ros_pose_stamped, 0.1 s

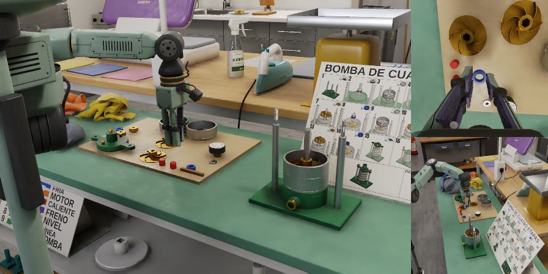R 641 3 74, 0 0 -100, 100 6 0, 23. Base. Camera -210 -719 495, 75 55 -36, 58 -81 -4
pose: {position: {x: 0.6409, y: 0.0027, z: 0.0735}, orientation: {x: 0.684, y: 0.729, z: -0.001, w: 0.001}}
gripper: {position: 0.0229}
base: {forward: 0.0000, left: 0.0000, turn_left: 0.000}

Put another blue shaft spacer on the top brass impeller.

pose: {position: {x: 0.6409, y: 0.0027, z: 0.0755}, orientation: {x: 0.684, y: 0.729, z: -0.001, w: 0.001}}
gripper: {position: 0.0181}
